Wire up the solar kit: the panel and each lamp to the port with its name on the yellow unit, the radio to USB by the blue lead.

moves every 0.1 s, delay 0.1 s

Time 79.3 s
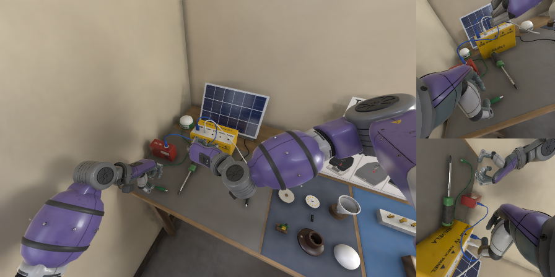C546 R502603346509533594400500510011t518529606i517566608m506543574r490540566e587548307 L460633322520598493468500405012t517472606i518434608m506457574r490460566e428596231

L504524498
L502517499
L501509500
L500503500
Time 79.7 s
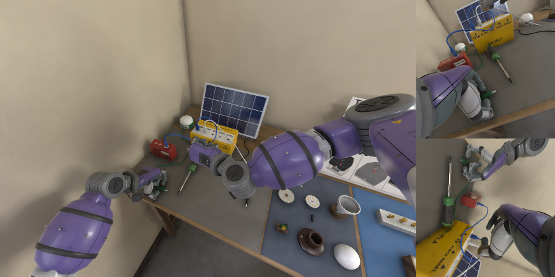C546 R502603346509533594400500510011t518529606i517566608m506543574r490540566e587548307 L461642321520598494468500405012t517472606i518434608m506457574r490460566e430598229

hold
Li499500500
Lt501498501i500503500
Lt500495500i500505500
hold
Li501505500
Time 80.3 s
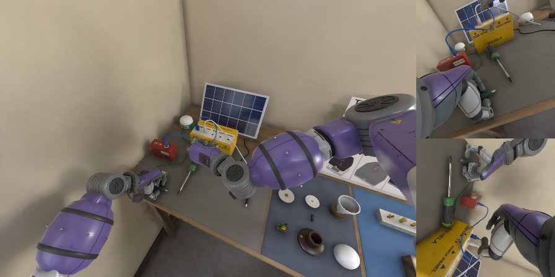C546 R502604346509533594400500510011t518529606i517566608m506543574r490540566e587549308 L461642321520598494468500405008t517470606i518437608m506457574r490460566e430598230

Li501505500
L499502500
Lt500498501i500504501
Lt500497501i500504501
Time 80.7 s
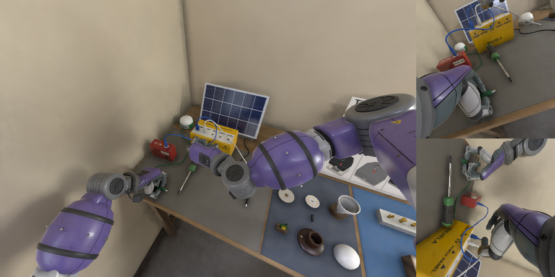C546 R502603346509533594400500510011t518529606i517566608m506543574r490540566e587548308 L461642322520598494468500405003t517467606i519442607m506457574r490460566e430598230

Lt500499500i499500500
Lt501497498i501504497m500500499r500500499
Lt501491495i502509494m500500497r500500497
R500500500498501500500 Lt502487493i503513492
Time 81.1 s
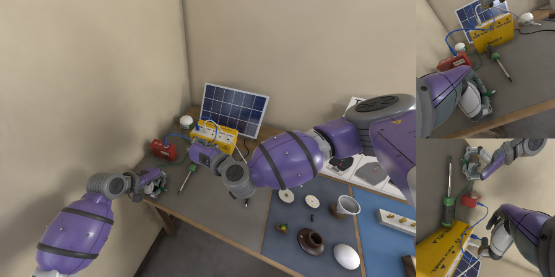C546 R502604346509533594400500510011t518529606i517566608m506543574r490540566e587549307 L461642322520598494468500405000t518466605i519444607m506457574r490460565e430598229

R504499497490506502500 Lt501487493m500500497r500500497
R508498493482511503500 Lt502485493i503514492m500500497r500500497
R511498489477512504500 L500500500m500500497
R513499488476512506500e509485499 Lm500500497r500500497
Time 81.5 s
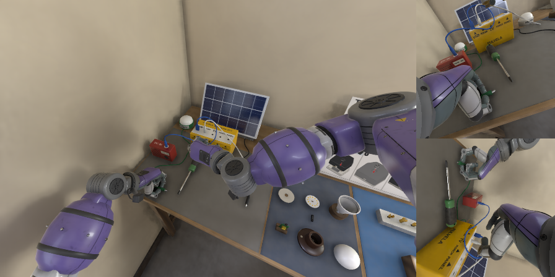C546 R505604343517549585402500520011t518528606i517566608m506543574r490540566e588546307 L461642322520598494468500405000t518464605i519445607m507457570r490460561e430598230

R515500487476512507500 L500500500m500500497r500499497
R516502487476511507500 L500498500
R518503487476511509500 L500492500500501502500t501486492m500500497r500499498
R521505486476510510500 L501483501502503505500t500490495i502511494m500500497r500499498
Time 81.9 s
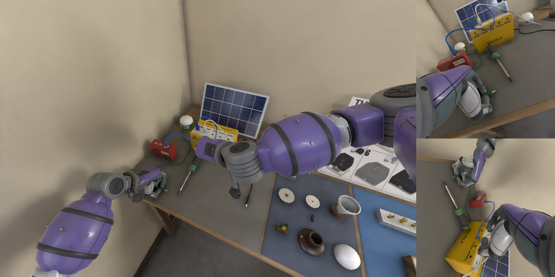C546 R512605337523577560407500536011t518528606i517566608m506543574r490540566e595540305 L461641321520598494468500405000t518464605i519445607m507456566r490459558e429597230

R524508484476509511500 L505473502504508509500t500494498i501507497
R526511483476508511500 L510465504506512514500m500499498r500499499
R529515482476506512500 L516462508508515518500t501493497i500507496r500499499
R532518481476504513500 L520465510509516518500t502491495i502509494
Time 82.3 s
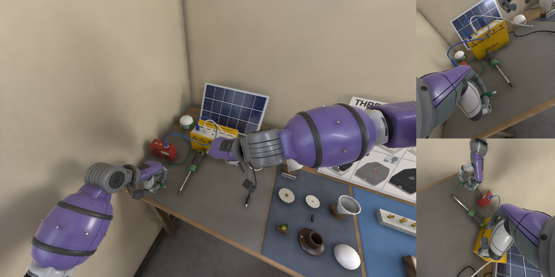C546 R521609329515595527412500547011t518528606i517566608m506543574r490540566e608537295 L463629323503600499456501410000t517465606i519445608m507456563r490458556e427595235

R533522480477501512500 L523470511510516517500t502489494i502510493
R534525480478499512500e520491476 L525474512511515516500t501494497i501507496m500499499
R530527483482497510500 L525480512511514514500
R524527488487496508500 L524484512512514513500
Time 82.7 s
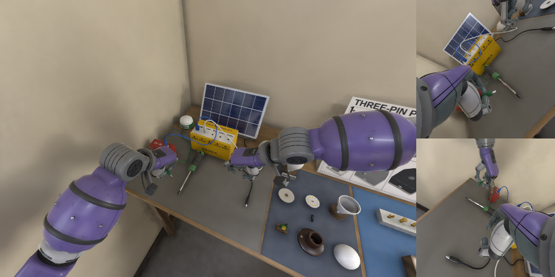C546 R534619319498600495412500548011t518528606i517566608m506543574r490540566e617534285 L472617328480597516438500422000t517465606i519445608m507455562r490457556e429592244

R517526491490496505500 L525486513513515513500
R510520495493496503500 L527487514515515513500
R505514497496497502500 L529488516516516513500
R502508498498498501500 L530490516517516512500t501492496i502508495m500500501
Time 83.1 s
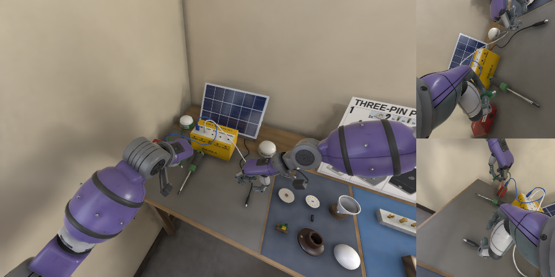C546 R541628316492598483409500542011t518528606i517566608m506543574r490540566e616536285 L483611335468586540422500437000t517465606i519445608m507455562r490457556e433591250

L530491517518517511500t501490495i502509494
L530494518519517510500t501489494i502511493
L530495519520517509500t502487493i502512492
L531497520520517508500t502486492i502514491
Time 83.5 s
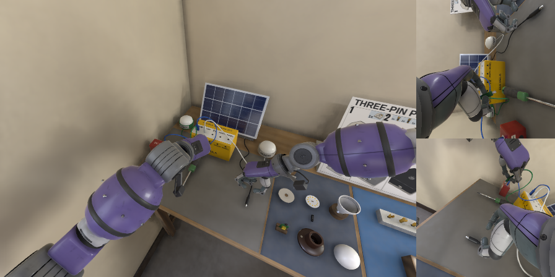C546 R541630315492598481409500541011t518528606i517566608m506543574r490540566e616537286 L495607344469566568409500458000t517465606i521445608m507455563r490457556e436590254

L531498522521517507500t502485491i501514490
L532499525522517505500
L530501527521516504500
L528503531520516502500
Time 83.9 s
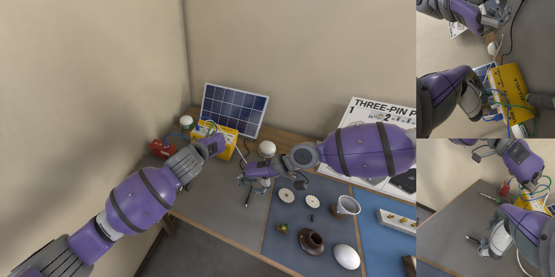C546 R541630315492598481409500541011t518528606i517566608m506543574r490540566e616537286 L509605354482540590402500480000t517464605i519445608m507455563r490457556e441588258

L523505531517514501500
L514505525510508500500
L507504517
L502502509t502486493i503513491
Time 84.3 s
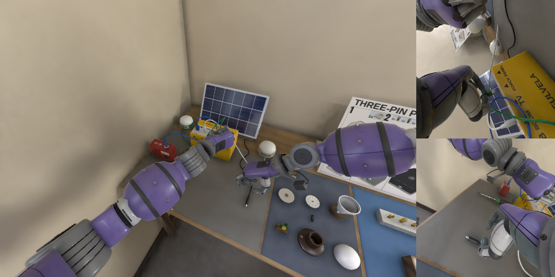C546 R541630315492598481409500541011t518528606i517566608m506543574r490540566e616537285 L518606366496521598400500496000t517464605i519445608m507455563r490457556e448586263

Lt502491496i502509494m500500499
L499500501t501495498i501506497
Li501506496
Lt501494497
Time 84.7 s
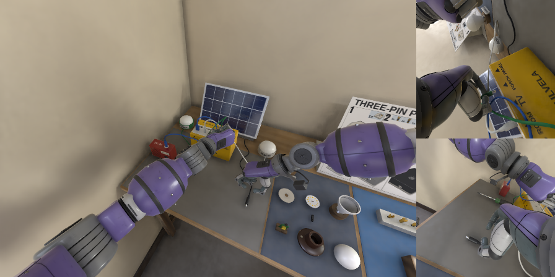C546 R541630315492598481409500541011t518528606i517566608m506543574r490540566e616537286 L518606368496521598400501496000t518465606i519445608m507455562r490457556e448585264

hold
hold
L500502500500500499500
L500504499501500498500
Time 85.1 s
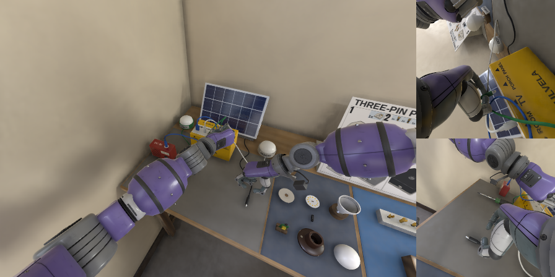C546 R541630315492598481409500541011t518528606i517566608m506543574r490540566e616537286 L518606368496521598400501496000t518465606i519445608m507455562r490457556e448585264

L500505499
L499505500
L500505500
L500505500
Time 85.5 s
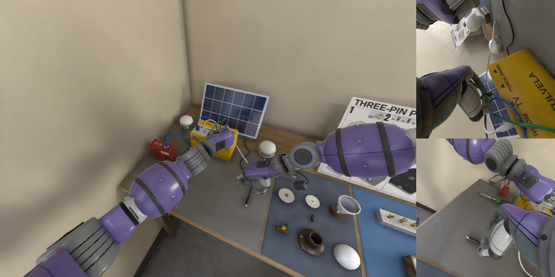C546 R541630315492598481409500541011t518528606i517566608m506543574r490540566e616537286 L517608367496520598400502496000t518465606i519445608m507455562r490457556e450587262

L501504500
L500504500
Lt501492497i502508496m500500501
Lt501490496i502510495
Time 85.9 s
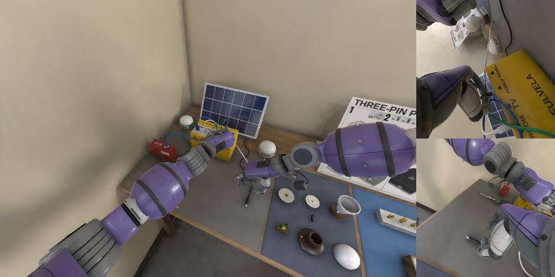C546 R541630315492598481409500541011t518528606i517566608m506543574r490540566e616537286 L518609367497520598400503496000t517465606i519445608m507455562r490457556e450587262

L500502500t501489495i502511494
Lt502487493i502513492
Lt502485492i502515491
Lt503484491i503516490
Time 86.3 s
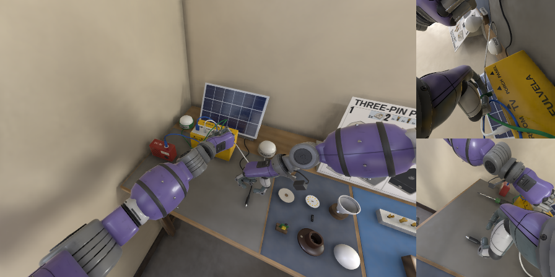C546 R541630315492598481409500541011t518528606i517566608m506543574r490540566e616537286 L518610367497520598400503496000t517464606i519445608m507455563r490457556e450587262

hold
R500500501 Lt503483490i504517488
Lt503482490
hold
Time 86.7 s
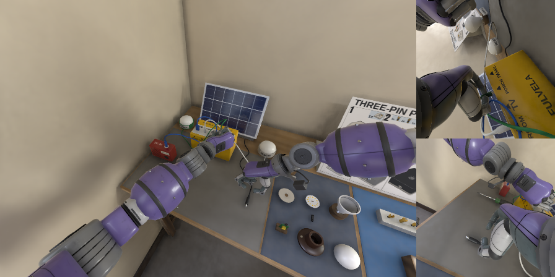C546 R541630315492598481409500541011t518528606i517566608m506543574r490540566e616537286 L518610367497520598400502496000t517464606i519445608m507455563r490457556e450587262

L499504500
L500506500
L500509500
L499510500
L499511500
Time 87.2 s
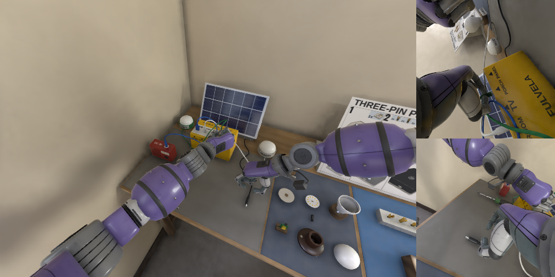C546 R541630316492598481409500541011t518528606i517566608m506543574r490540566e616537286 L518611367497520598400503496000t515464606i519445609m507455563r490457556e451588262

L498511500
L498510500
hold
L499505500
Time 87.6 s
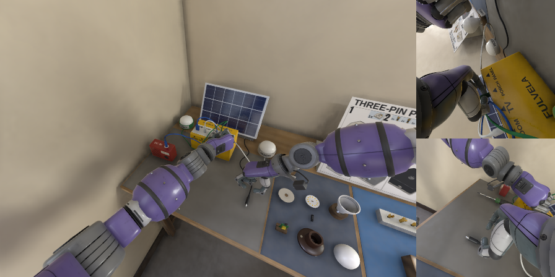C546 R541630316492598481409500541011t518528606i517566608m506543574r490540566e616537286 L518612367497520598400503496000t515464606i519445609m507455563r490457556e452588262

L499503500
hold
hold
R500500500
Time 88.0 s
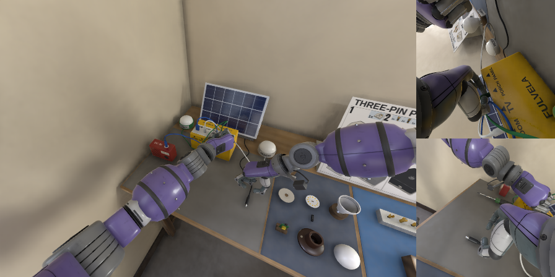C546 R541630315492598481409500541011t518528606i517566608m506543574r490540566e616537286 L518612367497520598400503496000t515464606i519445609m507455563r490457556e451588262

hold
L499503500
L499502500t504488494i502511492m500501502r500501502
L499501500t503499498i500499497m500502507r500501505
L499500500t502507502i498490499m500501507r500502509
L499500500t501508500i496489499m500502508r500502508
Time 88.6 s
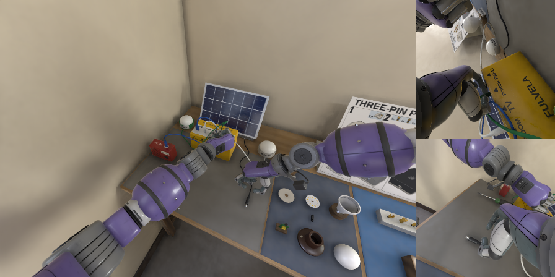C546 R541630315492598481409500541011t518528606i517566608m506543574r490540566e616537286 L518611367497520598400503496000t516464605i520444608m507456567r490458559e451588262

L499498500t501509501i497489500m499500506r500501505
L499497498t500504500i499496501r500500502
L500496493t500501500r500500501
L501495486t500499500i500502500
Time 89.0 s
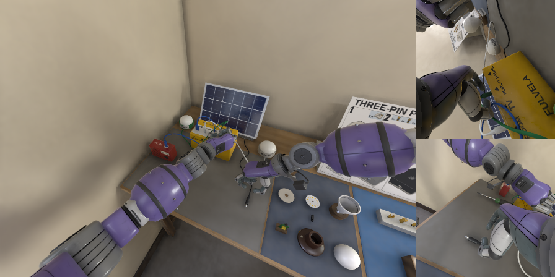C546 R541630315492598481409500541011t518528606i517566608m506543574r490540566e616537286 L518610366496520598400502496013t517473606i517433608m506457574r490460566e450588261

L501492476499500501500
L500489468496498502500
L493485460492496501500
L483481455488494500500
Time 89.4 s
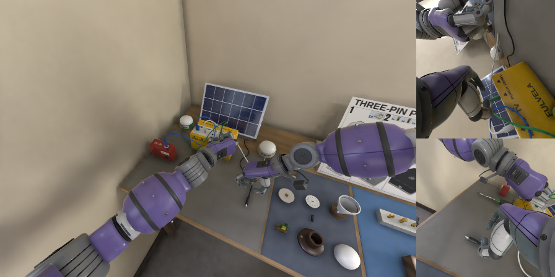C546 R541630315492598481409500541011t518528606i517566608m506543574r490540566e616537286 L517606353493526596400500493012t517472606i517434608m506457574r490460566e443591255

L468482456485493499500
L456485462483492498500
L446488472482492497500
L443491480483492497500
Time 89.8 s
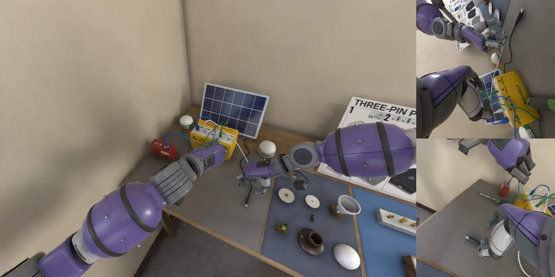C546 R541630315492598481409500541011t518528606i517566608m506543574r490540566e616537286 L500600337485547587401500483012t517472606i517434608m506457574r490460566e426588248

L445494486485492497500
L451496491487493497500
L464497495491496498500
L476498498495497499500
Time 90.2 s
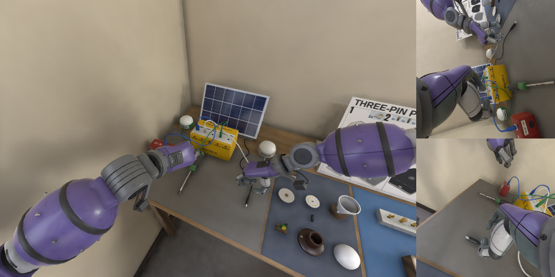C546 R541630315492598481409500541011t518528606i517566608m506543574r490540566e616537286 L480599331480563575403500474012t517472606i517434608m506457574r490460566e412580243

L488499499
L496500500499499500500
hold
hold
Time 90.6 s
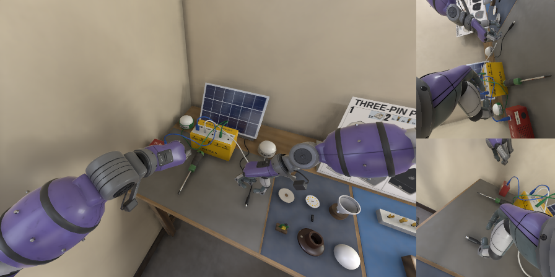C546 R541630315492598481409500541011t518528606i517566608m506543574r490540566e616537286 L477599331479564574404500473012t517472606i517434608m506457574r490460566e410579242

R500507495
R499514491
R500522490
R500525493
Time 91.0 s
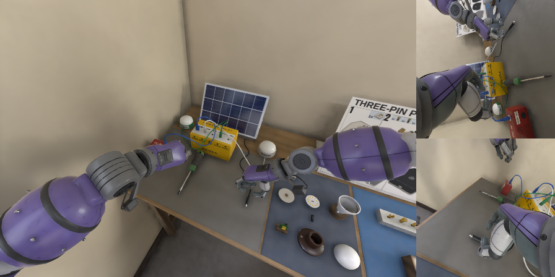C546 R541634313492598481409500541011t518528606i517566608m506543574r490540566e615538286 L477599331479564574404500473012t517472606i517434608m506457574r490460566e410579242

R500523496
R500516499
R500509500
hold
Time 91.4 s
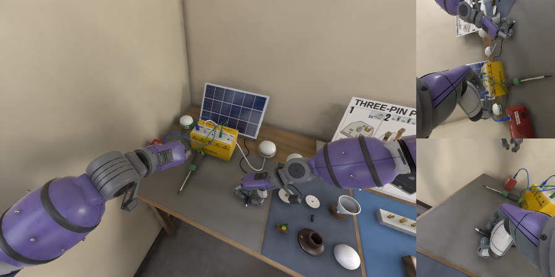C546 R541642312492598481409500541011t518528606i517566607m506543574r490540566e613542288 L477599331479564574404500473012t517472606i517434608m506457574r490460566e410579242

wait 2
Rt499502501i500498501
Rt500505501i501496501
Ri501495500
Ri501495500
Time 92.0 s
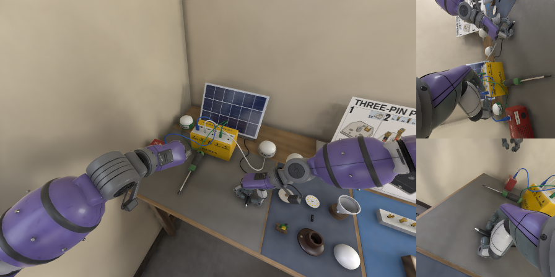C546 R541642312492598482409500542007t518531606i518563608m506543574r490540566e613543288 L477599331479564574404500473012t517472606i517434608m506457574r490460566e410579242

Ri500495500
Ri500495500
Rt499502500i500495500
Rt499503500i500495500
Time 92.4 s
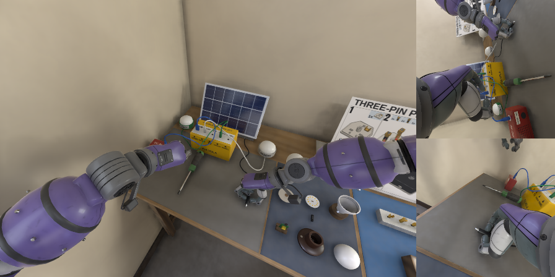C546 R541642312492598481409500542002t518533606i518558608m506543574r490540566e613543288 L477599331479564574404500473012t517472606i517434608m506457574r490460566e410579242

Rt499499500i500499500
R500502499t500504498i501496497m500500499r500500499
Rt501509495i502491494m500500497r500500497
Rt502514493i503487492
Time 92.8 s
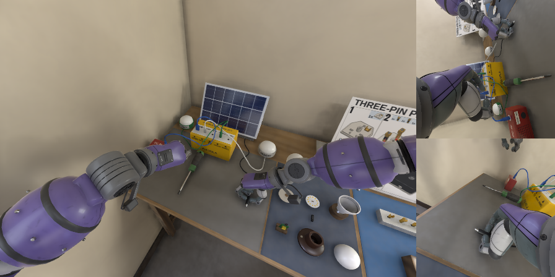C546 R540642312491598482409500542001t518534606i519556607m506543574r490540566e613543288 L477599331479564574404500473012t517472606i517434608m506457574r490460566e410579242

Rt502514493m500500497r500500497
R500500500t502514493i503486492m500500497r500500497
R500499499m500500497
R500498499t502514493m500500497r500500497
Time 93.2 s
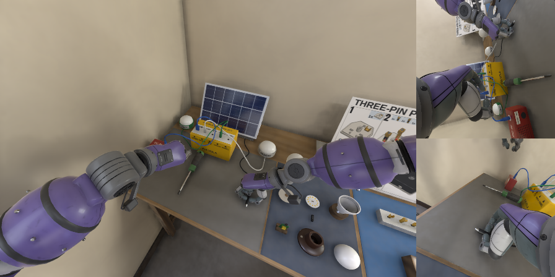C546 R540642312492598481409500541000t518536605i519555607m507543570r490540561e613543288 L477599331479564574404500473012t517472606i517434608m506457574r490460566e410579242

R500493500t501511495i502490494m500500497r500501497
R500486501500499500500t500506498i501494497m500500497
R500476502502498499500m500500497r500501497
R499467502504497498500t501506497m500500497r500501498e511486488
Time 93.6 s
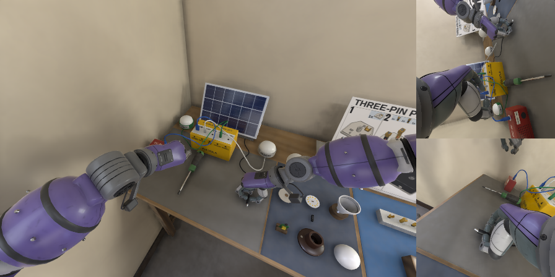C546 R541638312492598482409500540000t518535606i519555608m507543566r490541558e615539287 L477599331479564574404500473012t517472606i517434608m506457574r490460566e410579242

R495460505509494497500t501507496i501493496m500501498
R492458508513491495500i501494496r500501499
R490464510517489494500i501493496m500501499r500501499
R490472511519488494500m500501499
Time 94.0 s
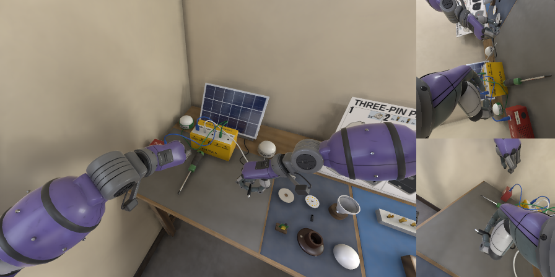C546 R538622315498600496405500531000t518535606i519555608m507544563r490542556e619534282 L477599331479564574404500473012t517472606i517434608m506457574r490460566e410579242

R491480512519489495500t501506497i501494496r500501500
R491483514520489496500
R491486514521490496500
R491488515522491497500
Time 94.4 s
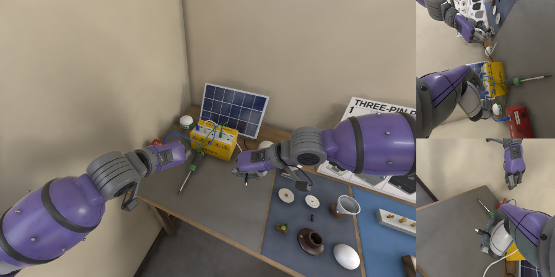C546 R535613321504597525401500516000t518535606i519555607m507545562r490543556e619534282 L477599331479564574404500473012t517472606i517434608m506457574r490460566e410579242

R491490517522492498500
R492492518523493498500
R494493519523494498500
R495495519523495499500t501507497i501493496
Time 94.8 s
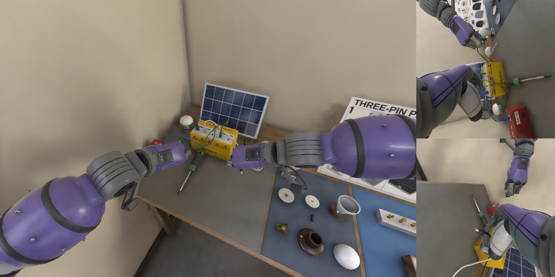C546 R531609330503584555400500505000t518535606i519555607m507545562r490543556e618537282 L477599331479564574404500473012t517472606i517434608m506457574r490460566e410579242

R495496521523496500500
R494497522524496500500
R494498524525496500500
R494499525524497500500t501509496i502492495e493516505
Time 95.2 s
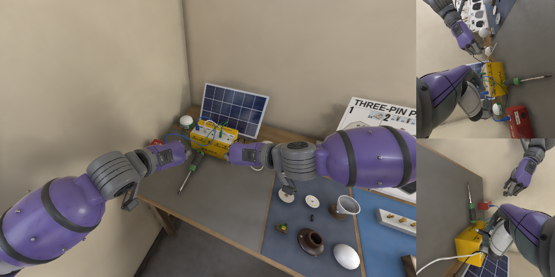C546 R529606340499561579400500499000t518535606i519555607m507545562r490543556e616543283 L477599331479564574404500473012t517472606i517434608m506457574r490460566e410579242

R494500528524497501500t501511495i502490494e490518507
R493500533523497501500t502512494i503489493
R494503536520497501500t502513493i502487492
R495503537516497500500t502512494i503488493
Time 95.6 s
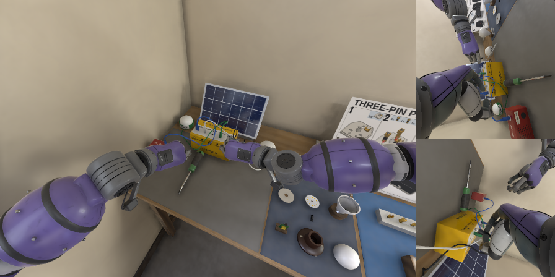C546 R526605353495533594400500495000t518536606i519555608m507545562r490543556e612551286 L477599331479564574404500473012t517472606i517434608m506457574r490460566e410579242

R496504529509498500500t501513493i503487492
R498503519504500500500t501512494i503488493
R499502510t501510495i502490494
R500500504501500500500t500506497i501494496r500500499
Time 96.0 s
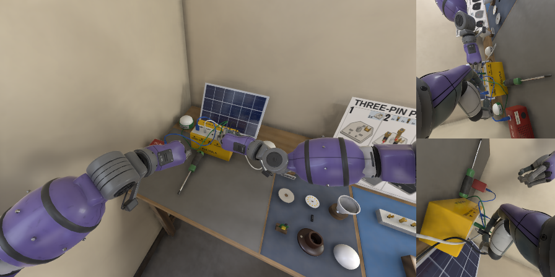C546 R525607364493521597400500493000t519536606i519555608m507545562r490543556e608555289 L477599331479564574404500473012t517472606i517434608m506457574r490460566e410579242

hold
R500500500
hold
hold
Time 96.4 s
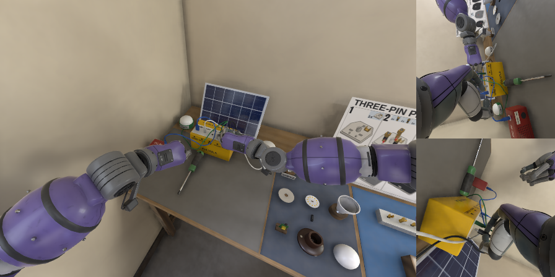C546 R525607364493521598400500493000t518535606i519555608m507545562r490543555e607555289 L477599331479564574404500473012t517472606i517434608m506457574r490460566e410579242

hold
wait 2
R500501500502500500500
R500503499503500501500
R500504499
